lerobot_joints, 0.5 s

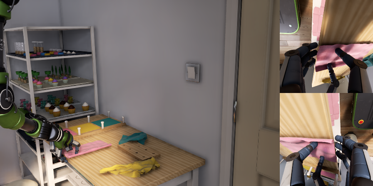R joints -43 -19 78 -84 -32 -59, 357 -53 786, 34 24 -91, -94 14 -32, 45, tips 0 -32 145, 12 31 147, -12 31 147. L joints -48 -16 75 -82 -36 -57, 360 21 785, 35 -25 -90, 94 13 32, 45, tips 0 32 145, 12 -30 146, -12 -31 147. Torso joints 802. Base. Camera -134 -1303 1383, 59 78 -21, 80 -60 -3
{"right_j1.pos": -42.9, "right_j2.pos": -19.4, "right_j3.pos": 77.8, "right_j4.pos": -84.0, "right_j5.pos": -31.5, "right_j6.pos": -58.6, "right_grip.pos": 36, "right_thumb_x.pos": 0.0, "right_thumb_y.pos": -31.7, "right_thumb_z.pos": 145.5, "right_index_x.pos": 11.5, "right_index_y.pos": 30.6, "right_index_z.pos": 146.7, "right_middle_x.pos": -11.5, "right_middle_y.pos": 30.6, "right_middle_z.pos": 146.6, "left_j1.pos": -48.5, "left_j2.pos": -16.3, "left_j3.pos": 75.2, "left_j4.pos": -82.5, "left_j5.pos": -35.8, "left_j6.pos": -57.2, "left_grip.pos": 36, "left_thumb_x.pos": 0.0, "left_thumb_y.pos": 32.0, "left_thumb_z.pos": 145.5, "left_index_x.pos": 11.5, "left_index_y.pos": -30.4, "left_index_z.pos": 146.3, "left_middle_x.pos": -11.5, "left_middle_y.pos": -30.9, "left_middle_z.pos": 147.0, "t1.pos": 802.0, "forward.pos": 0.0, "left.pos": 0.0, "turn_left.pos": 0.0}

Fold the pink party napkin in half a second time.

{"right_j1.pos": -43.0, "right_j2.pos": -19.1, "right_j3.pos": 77.2, "right_j4.pos": -84.5, "right_j5.pos": -31.6, "right_j6.pos": -58.0, "right_grip.pos": 36, "right_thumb_x.pos": 0.0, "right_thumb_y.pos": -31.6, "right_thumb_z.pos": 145.5, "right_index_x.pos": 11.5, "right_index_y.pos": 30.6, "right_index_z.pos": 146.7, "right_middle_x.pos": -11.5, "right_middle_y.pos": 30.9, "right_middle_z.pos": 146.6, "left_j1.pos": -48.5, "left_j2.pos": -16.1, "left_j3.pos": 74.7, "left_j4.pos": -82.8, "left_j5.pos": -35.8, "left_j6.pos": -56.8, "left_grip.pos": 36, "left_thumb_x.pos": 0.0, "left_thumb_y.pos": 32.6, "left_thumb_z.pos": 145.5, "left_index_x.pos": 11.5, "left_index_y.pos": -30.7, "left_index_z.pos": 146.3, "left_middle_x.pos": -11.5, "left_middle_y.pos": -31.0, "left_middle_z.pos": 147.0, "t1.pos": 801.8, "forward.pos": -0.1, "left.pos": 0.0, "turn_left.pos": 0.0}
